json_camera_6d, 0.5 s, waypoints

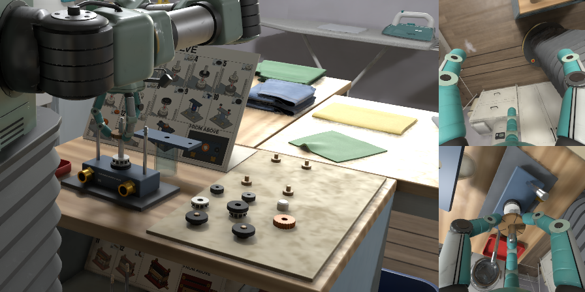R -207 -32 1388, -6 94 33, -52 25 -82, 37, tips 0 -26 146, 23 13 146, -23 14 146. L -628 -201 1233, -6 94 32, 99 11 -12, 142, tips 0 82 147, 71 -41 147, -71 -41 147. Base. Camera 1429, 7 -94 -33
{"right": {"position": [-0.207, -0.032, 1.388], "rotation": [0.853, 0.222, -0.472, -0.518, 0.249, -0.819], "gripper": 0.037, "thumb": [0.000, -0.026, 0.146], "index": [0.023, 0.013, 0.146], "middle": [-0.023, 0.014, 0.146]}, "left": {"position": [-0.628, -0.201, 1.233], "rotation": [0.153, -0.311, 0.938, 0.986, 0.110, -0.124], "gripper": 0.142, "thumb": [0.000, 0.082, 0.147], "index": [0.071, -0.041, 0.147], "middle": [-0.071, -0.041, 0.147]}, "base": [0.000, 0.000, 0.000]}

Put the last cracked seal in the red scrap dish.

{"right": {"position": [-0.204, -0.044, 1.382], "rotation": [0.854, 0.218, -0.473, -0.517, 0.245, -0.820], "gripper": 0.023, "thumb": [0.000, -0.017, 0.143], "index": [0.010, 0.007, 0.141], "middle": [-0.009, 0.007, 0.141]}, "left": {"position": [-0.628, -0.201, 1.233], "rotation": [0.153, -0.312, 0.938, 0.986, 0.111, -0.124], "gripper": 0.142, "thumb": [0.000, 0.082, 0.147], "index": [0.071, -0.041, 0.147], "middle": [-0.071, -0.041, 0.147]}, "base": [0.000, 0.001, 0.000]}
